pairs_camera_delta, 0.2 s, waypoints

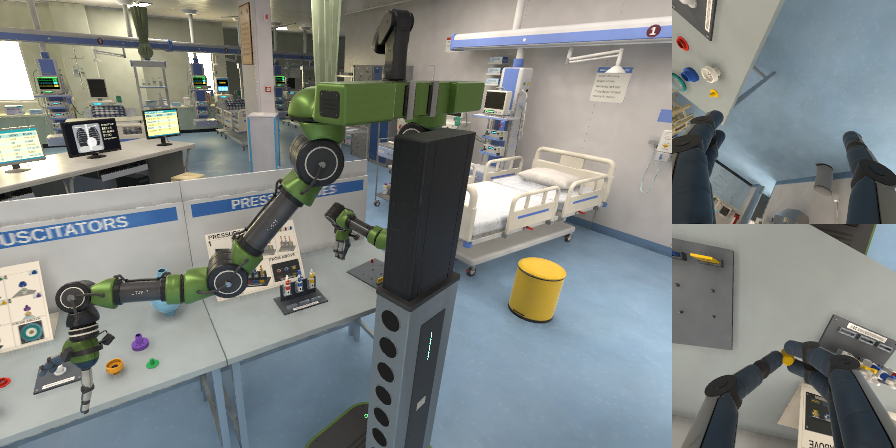R 30 145 1659, -4 93 36, -54 28 -79, 1, tips 0 -9 144, 12 9 145, -12 10 146. L -660 400 888, -47 86 19, 82 50 -28, 126, tips 0 75 145, 12 -73 147, -12 -73 147. Base. Camera 1717, 2 -92 -39

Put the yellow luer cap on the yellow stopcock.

R: position x=-79 y=-2 z=-45 rotation rx=-1.4 ry=-5.9 rz=-1.5 grip=-1 thumb thumb_x=+0 thumb_y=+5 thumb_z=-2 index index_x=+0 index_y=-3 index_z=-1 middle middle_x=+0 middle_y=-5 middle_z=-2 | L: position x=+0 y=+0 z=+0 index index_x=+0 index_y=+0 index_z=+0 middle middle_x=+0 middle_y=+0 middle_z=+0 | base forward=+0 left=+0 turn_left=+0.0
